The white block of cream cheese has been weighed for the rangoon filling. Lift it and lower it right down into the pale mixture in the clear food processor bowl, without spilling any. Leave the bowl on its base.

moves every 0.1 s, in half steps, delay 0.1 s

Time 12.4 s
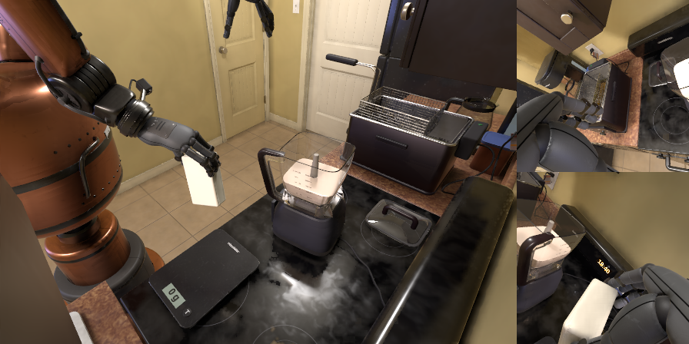C537 R469570354525594524590486459059t512505605i518577607m504578606r490578602e413460331 L491530422500600500400500500081t513510603i518411604m503411605r489410602e402444435

R515470505516510501500
R518470503514510500500
R517472505514510500500
R517470505514508500500
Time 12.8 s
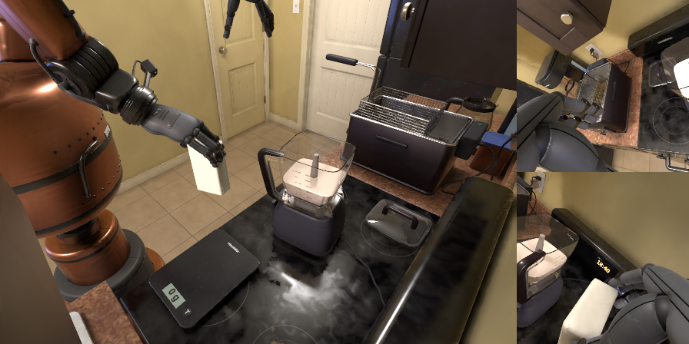C537 R473563355527590534586493450059t513505605i518577606m504578606r490578602e410457330 L491530422500600500400500500081t513510603i518411604m503411605r489410602e402444435

R519470507512508500500
R523470508510508502500
R524472512510506502500
R528474513508504499500
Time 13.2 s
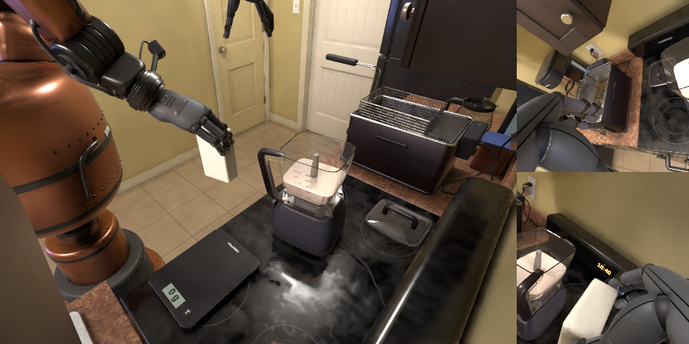C537 R478557357528587540583498445059t513505605i518577606m504578606r490578602e408454331 L491530422500600500400500500081t513510603i518411604m503411605r489410602e402444435

R530476511
R536476512502502500500
R542476517
R547478520
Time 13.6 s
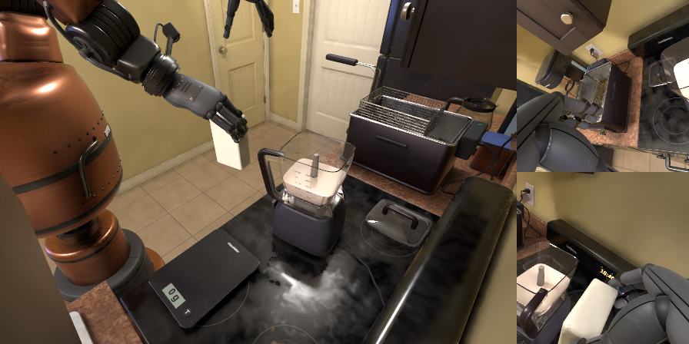C537 R486553360528586542583500444059t513505605i518577606m504578606r490578602e408453335 L491530422500600500400500500081t513510603i518411604m503411605r489410602e402444435

R549480521
R547482522
R547486522
R547492522
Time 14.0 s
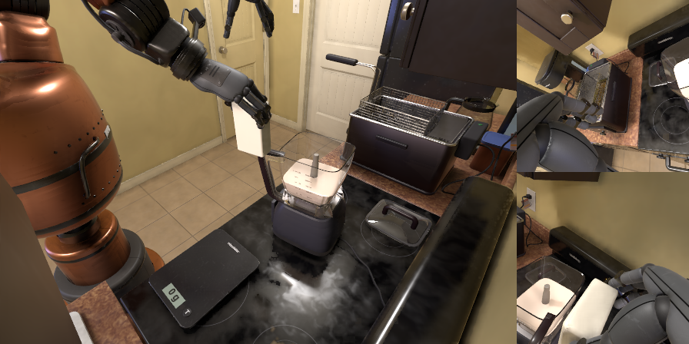C537 R495550364528587542583500444059t513505605i518577606m504578606r490578602e412454344 L491530422500600500400500500081t513510603i518411604m503411605r489410602e402444435

R546494524
R548496525
R550498525
R548500525
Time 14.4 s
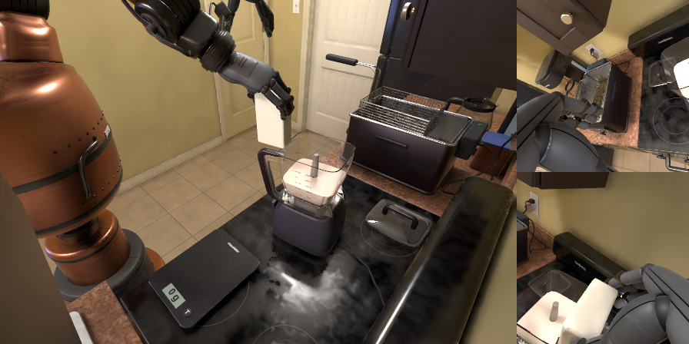C537 R507549370528587542583500444059t513506605i518577606m504578606r490578602e417459354 L491530422500600500400500500081t513510603i518411604m503411605r489410602e402444435

R546500524t503525497m499492500
R545500524
R545500522
R541502519
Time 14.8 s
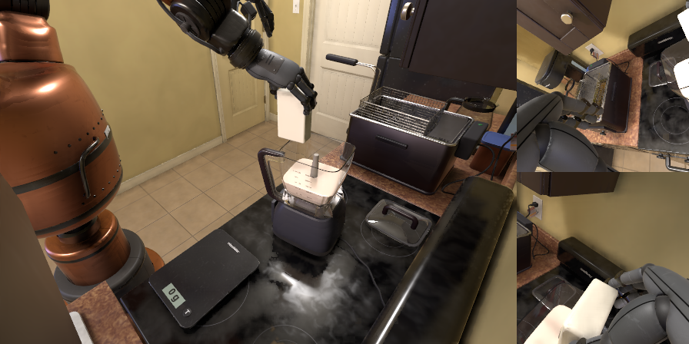C537 R516550375528587542583500444059t513505605i517577606m503577606r490578602e420466368 L491530422500600500400500500081t513510603i518411604m503411605r489410602e402444435

R540506517
R536506516
R532504514
R528504513
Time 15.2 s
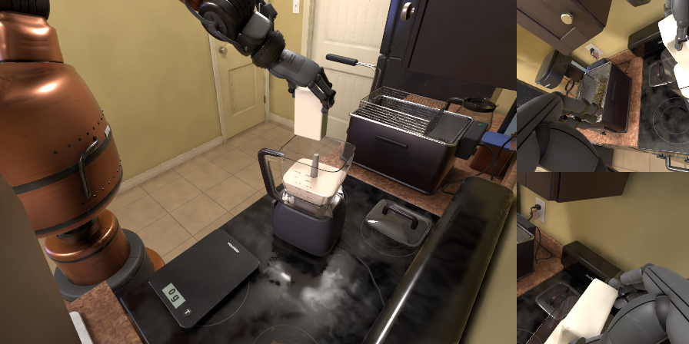C537 R526551379528587541583500444059t514505605i517577606m503577606r490578602e423476378 L492530422500600500400500500081t513510603i518411604m503411605r489410602e402444435

R523504510
R519502507
R517502507
R513502506
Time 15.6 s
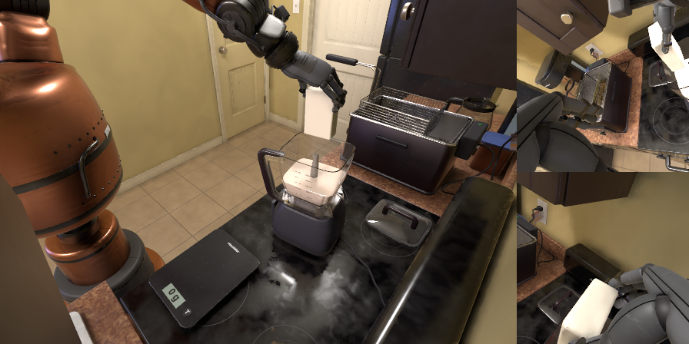C537 R530553381528587541583500444059t514505605i517577606m503577606r490578602e425484381 L491530422500600500400500500081t513510603i518411604m503411605r489410602e402444435

R511502504
R510500504
R506500503
R502498502
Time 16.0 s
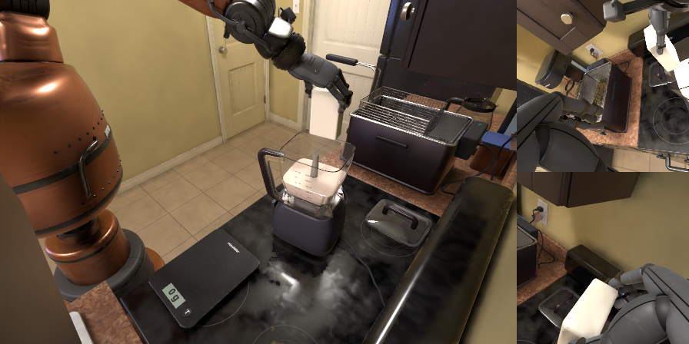C537 R533553382528587541583500444059t514505605i517577606m503577606r490578602e426487382 L492530422500600500400500500081t513510603i518411604m503411605r489410602e402444435

Rt501525497i500483500m500493500
hold
hold
hold
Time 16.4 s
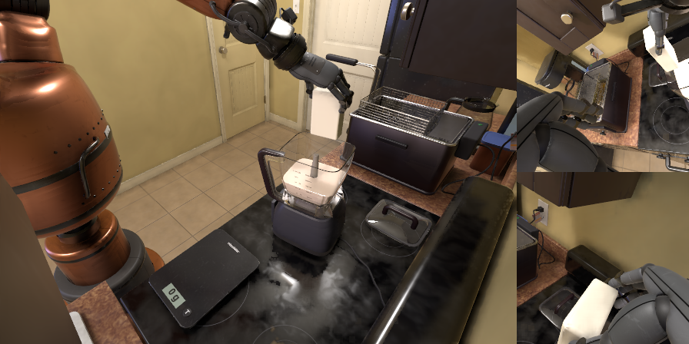C537 R533553382528587541583500444059t513505605i517577606m503577606r490578602e426488382 L492530422500600500400500500081t513510603i518411604m503411605r489410602e402444435

hold
R498496500
hold
R498496500
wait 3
R498500498
R498502498
R496506497502498502500t500525497
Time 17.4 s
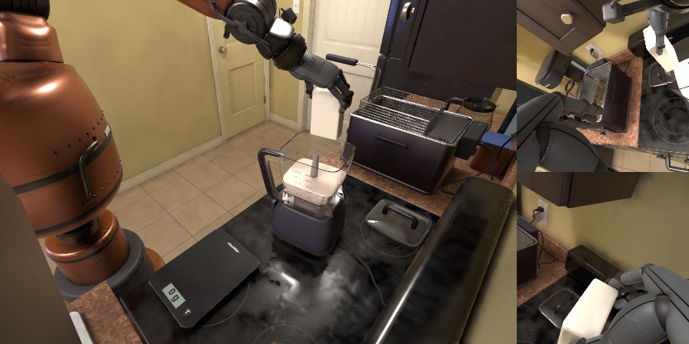C537 R533554382528587541583500444059t513505605i517577606m503577606r490578602e426487382 L491530422500600500400500500081t513510603i518411604m503411605r489410602e402444435

R496510497
R496510497502500502500
R496512497502500502500
R496516497502498502500
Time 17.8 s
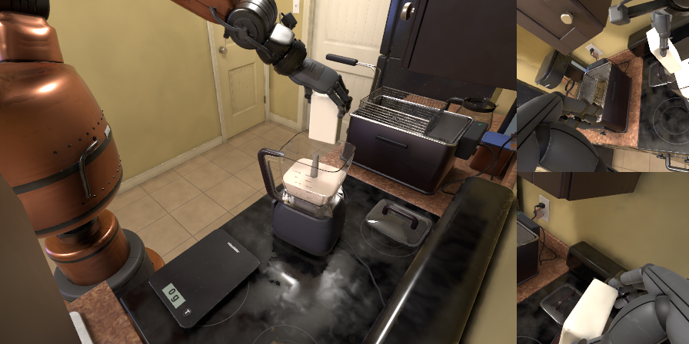C537 R532557381526587543583503444059t511506605i517577606m503578606r490578602e427488380 L491530422500600500400500500081t513510603i518411604m503411605r489410602e402444435

R496520497
R496520497
R498522498
R500524500
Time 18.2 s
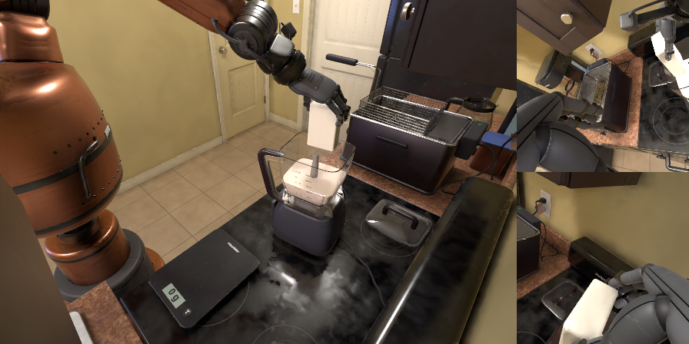C537 R532562381525587543583503445059t511506605i517577606m503578606r490578602e428491379 L491530422500600500400500500081t513510603i518411604m503411605r489410602e402444435

R500524500
R498522502500500500500t503525497
R498524502
R498524502
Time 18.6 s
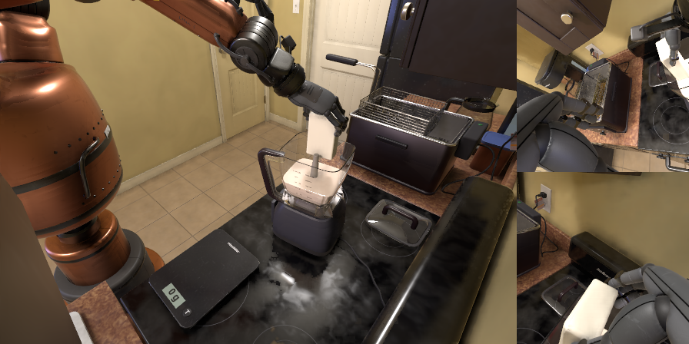C537 R532568381525587543583503445059t512505605i517577606m503578606r490578602e429495378 L491530422500600500400500500081t513510603i518411604m503411605r489410602e402444435

R498524500
R500522502
R500520500
R498520498
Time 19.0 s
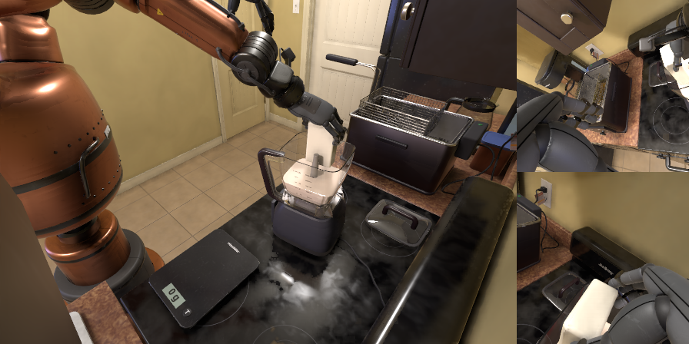C537 R532573381525587543583503445059t512505605i517577606m503578606r490578602e429499378 L492530422500600500400500500081t513510603i518411604m503411605r489410602e402444435

R498518498
R498514500
R500512500
R500512502
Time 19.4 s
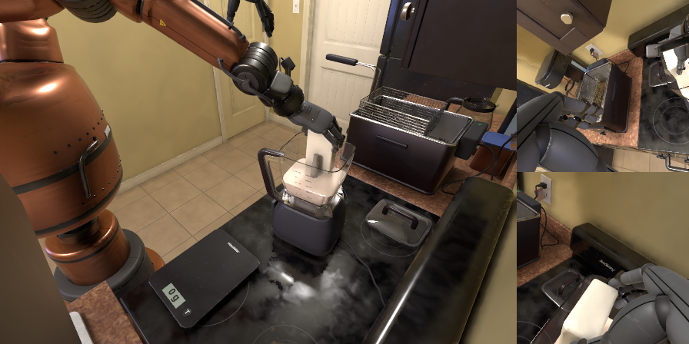C537 R532576381525587543583503445059t512505605i517577606m503578606r490578602e430502377 L491530422500600500400500500081t513510603i518411604m503411605r489410602e402444435

R500508502
R500506500
hold
R498502498
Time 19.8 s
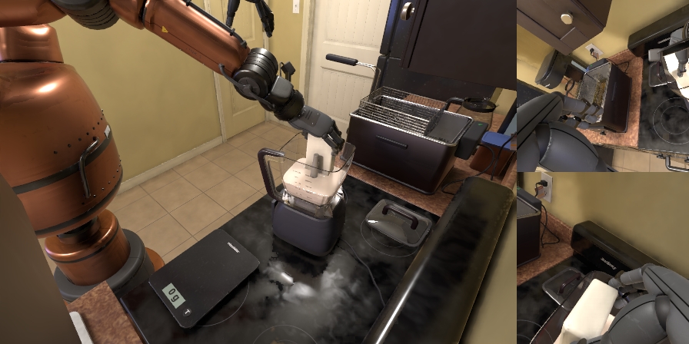C537 R532578381525587543583503445059t512505605i517577606m503577606r490578602e430504377 L491530422500600500400500500081t513510603i518411604m503411605r489410602e402444435

hold
hold
hold
hold
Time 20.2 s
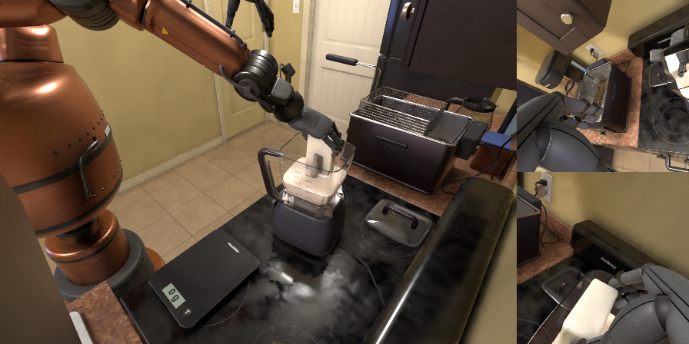C537 R532579381525587543583503445059t512505605i517577606m503577606r490578602e430504377 L492530422500600500400500500081t513510603i518411604m503411605r489410602e402444435

hold
hold
hold
hold
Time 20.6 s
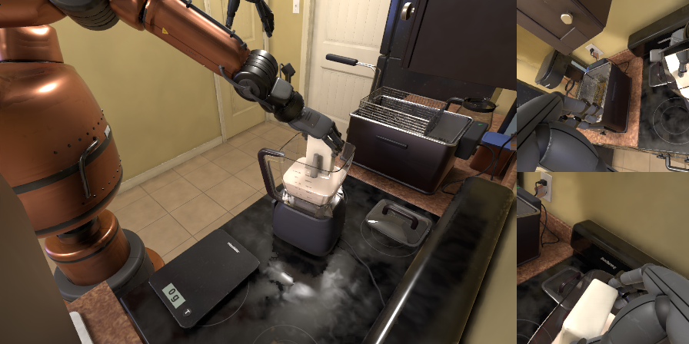C537 R532579381525587543583503445059t512505605i517577606m503577606r490578602e430504377 L492530422500600500400500500081t513510603i518411604m503411605r489410602e402444435

hold
Rt503525497i499482500
hold
hold
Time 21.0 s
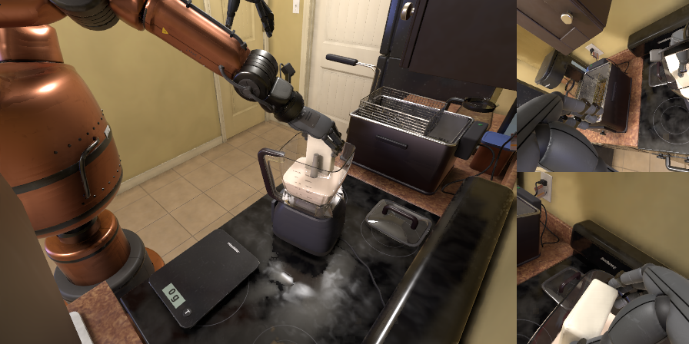C537 R532579381525587543583503445059t513505605i517577606m503577606r490578602e430504377 L492530422500600500400500500081t513510603i518411604m503411605r489410602e402444435

hold
hold
hold
hold
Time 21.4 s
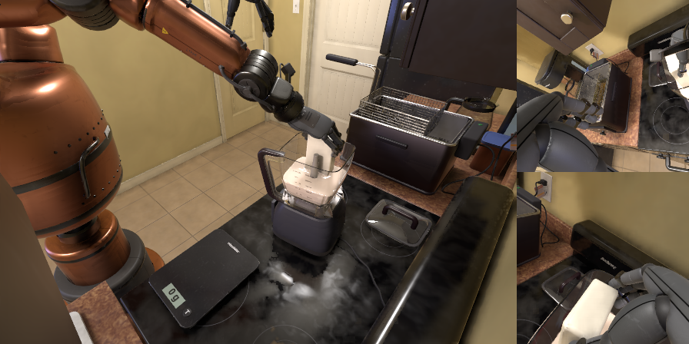C537 R532579381525587543583503445059t513505605i517577606m503577606r490578602e430504377 L491530422500600500400500500081t513510603i518411604m503411605r489410602e402444435

hold
hold
hold
hold
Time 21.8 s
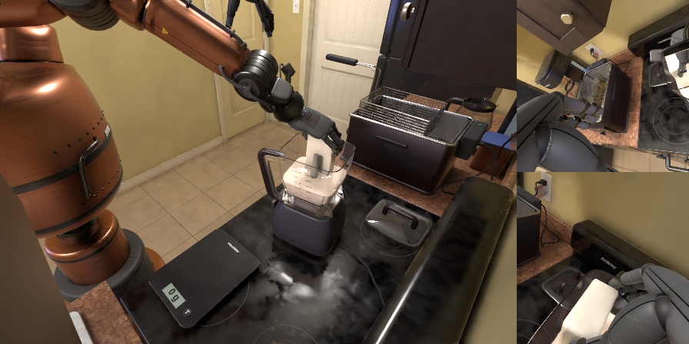C537 R532579381525587543583503445059t513505605i517577606m503577606r490578602e430504377 L491530422500600500400500500081t513510603i518411604m503411605r489410602e402444435

hold
hold
hold
hold
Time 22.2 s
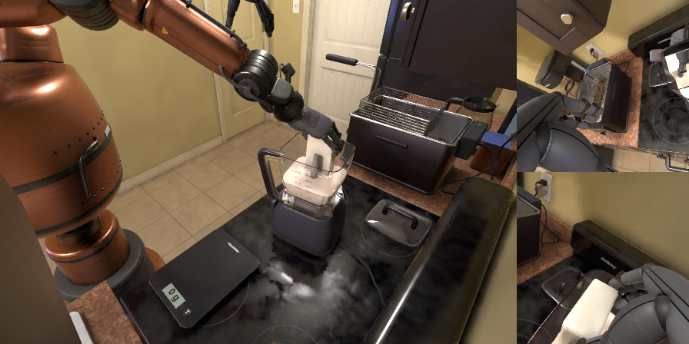C537 R532579381525587543583503445059t513505605i517577606m503577606r490578602e430504377 L491530422500600500400500500081t513510603i518411604m503411605r489410602e402444435

hold
R498500502
R498502502t501525497m501493500
R498504500
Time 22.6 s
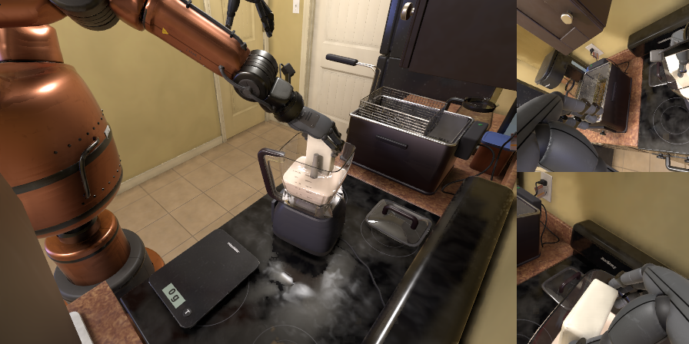C537 R532579381525587543583503445059t513505605i517577606m503577606r490578602e430504377 L491530422500600500400500500081t513510603i518411604m503411605r489410602e402444435

R498506498
R498508498
R500510500
R500506500
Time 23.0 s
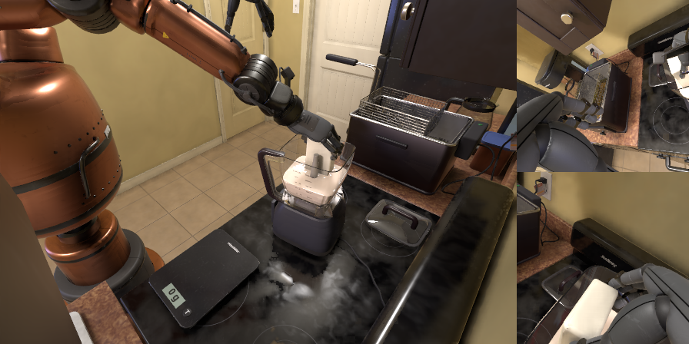C537 R532581381525587543583503445059t513505605i517577606m504577606r490578602e430506376 L491530422500600500400500500081t513510603i518411604m503411605r489410602e402444435

R500502500
hold
hold
hold
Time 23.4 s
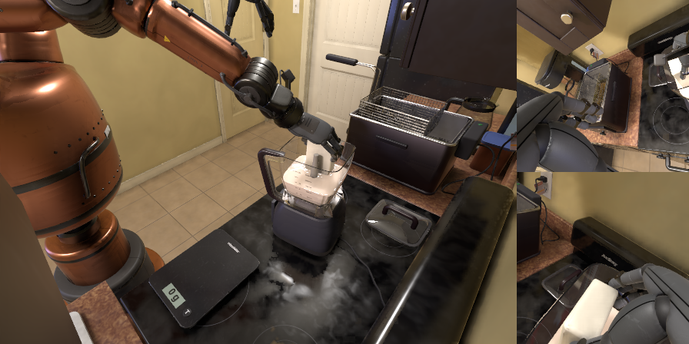C537 R532582381525587543583503445059t512505605i517577606m504577606r490578602e430507376 L492530422500600500400500500081t513510603i518411604m503411605r489410602e402444435

hold
hold
hold
R498498500
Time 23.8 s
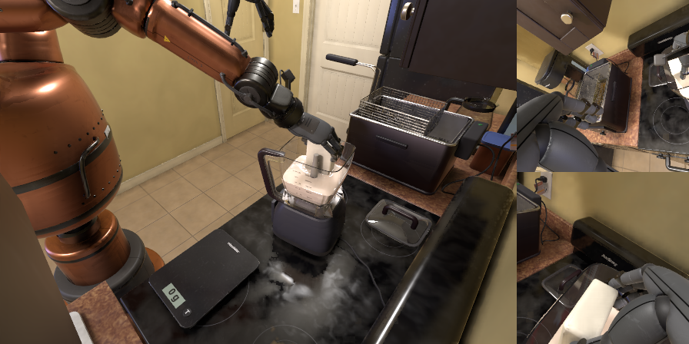C537 R532582381525587543583503445059t512505605i517577606m504577606r490578602e430507376 L492530422500600500400500500081t513510603i518411604m503411605r489410602e402444435

R498500500
R498504500
R500506500
R500506500
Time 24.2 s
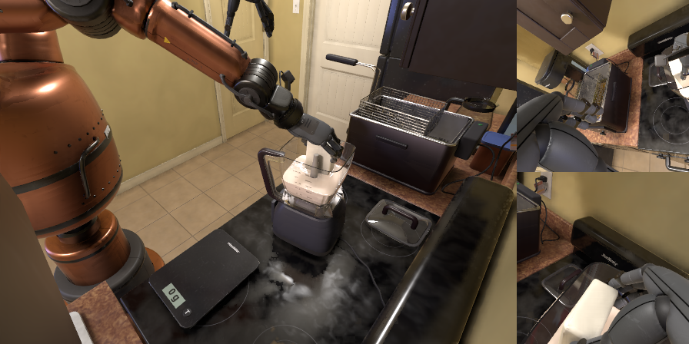C537 R532583381525587543583503445059t512505605i517577606m504577606r490578602e430508376 L491530422500600500400500500081t513510603i518411604m503411605r489410602e402444435

R498506500
R498504500
hold
hold
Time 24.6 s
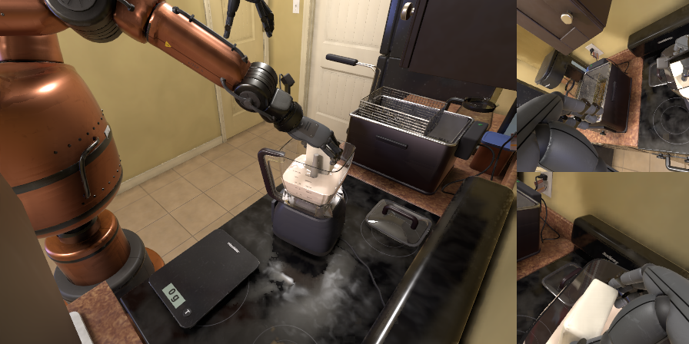C537 R532584381525587543583503445059t512505605i517577606m504577606r490578602e430509376 L492530422500600500400500500081t513510603i518411604m503411605r489410602e402444435

hold
hold
hold
hold
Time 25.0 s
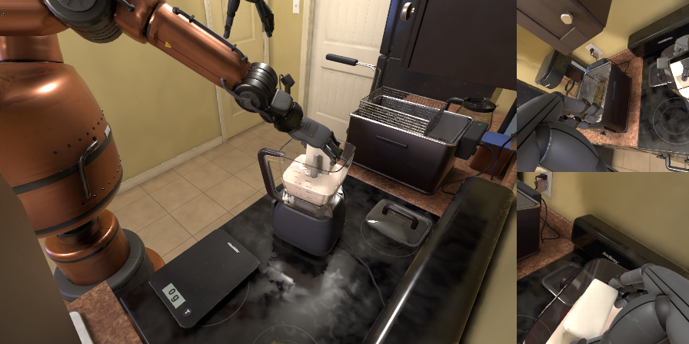C537 R532584381525587543583503445059t512505605i517577606m504577606r490578602e430509376 L492530422500600500400500500081t513510603i518411604m503411605r489410602e402444435

R498498500
R498500502
R498504500
R498506500
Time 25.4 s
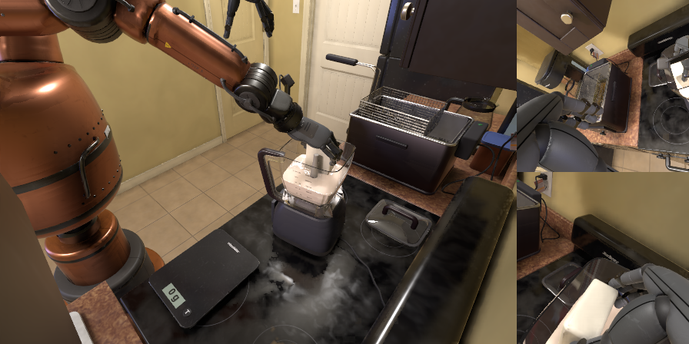C537 R532585381525587543583503445059t512505605i517577606m504577606r490578602e430509376 L491530422500600500400500500081t513510603i518411604m503411605r489410602e402444435

R498506500
R498506500
hold
hold
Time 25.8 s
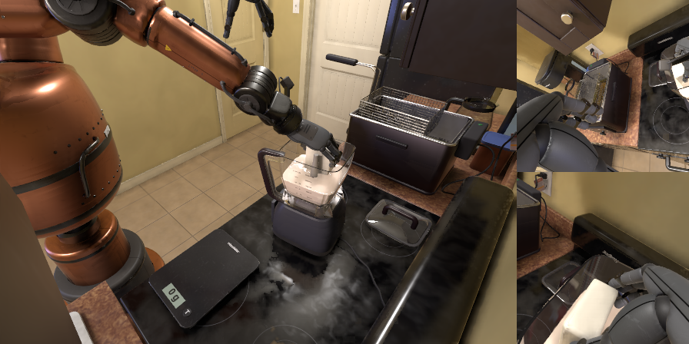C537 R532586381525587543583503445059t512505605i517577606m504577606r490578602e430510375 L491530422500600500400500500081t513510603i518411604m503411605r489410602e402444435

hold
hold
hold
Rt503525497i500482500m499492500
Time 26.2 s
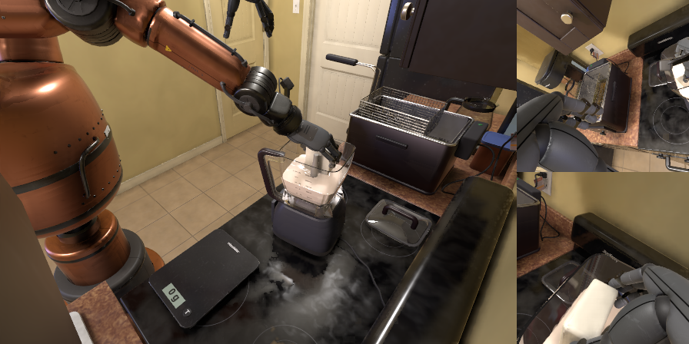C537 R532586381525587543583503445059t512505605i517577606m504577606r490578602e430510375 L491530422500600500400500500081t513510603i518411604m503411605r489410602e402444435

hold
hold
hold
hold
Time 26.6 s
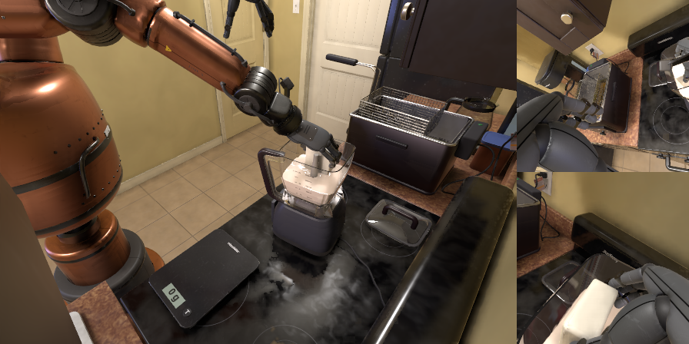C537 R532586381525587543583503445059t512505605i517577606m503577606r490578602e430510375 L491530422500600500400500500081t513510603i518411604m503411605r489410602e402444435

hold
R498500502
R498502502
R500504502
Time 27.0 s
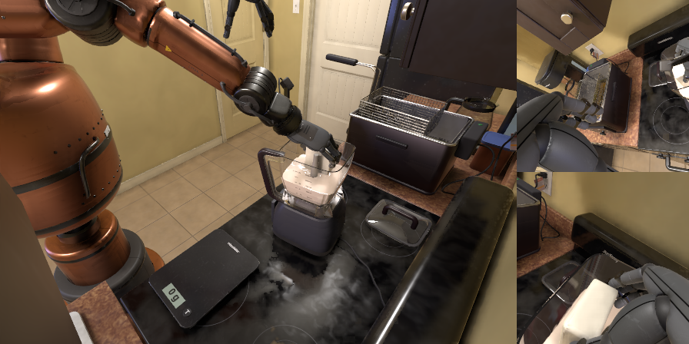C537 R532586381525587543583503445059t513505605i517577606m503577606r490578602e430510375 L491530422500600500400500500081t513510603i518411604m503411605r489410602e402444435

hold
R498504500
hold
hold
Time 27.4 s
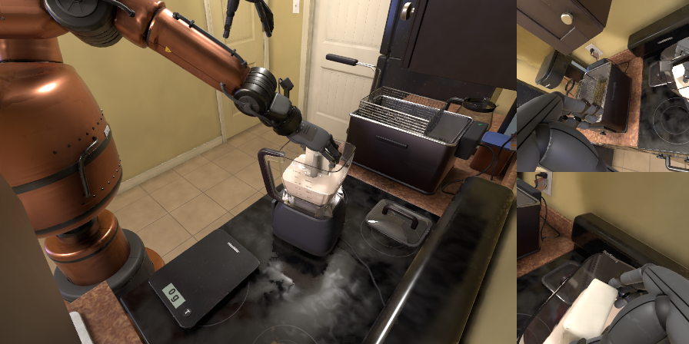C537 R532586381525587543584503445059t513505605i517577606m503577606r490578602e430510375 L491530422500600500400500500081t513510603i518411604m503411605r489410602e402444435

R500506502t501519499i500486501m500495500
Rt500506500i500495500m500498500
Rt500499500i500501500m500501500r500501500
Rt500497500i500503500m500503500r500504500
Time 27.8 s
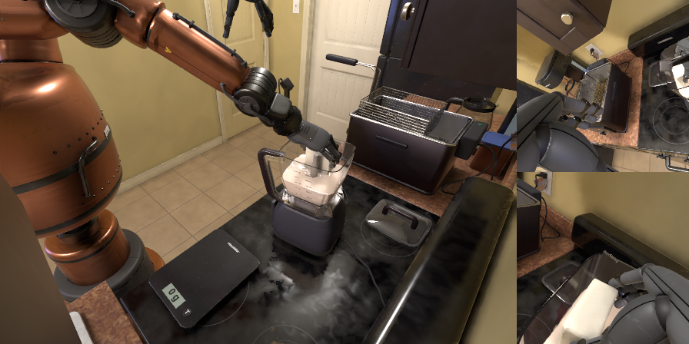C537 R532586381525587543583503445061t513504605i518578606m503578606r490578602e430511375 L491530422500600500400500500081t513510603i518411604m503411605r489410602e402444435

Rt500496500i500504500m500505500r500506500
Rt500491500i500507499m500507500r500506500
Rt500491499i500508498m500505500
Rt500492499i500508498m500502500
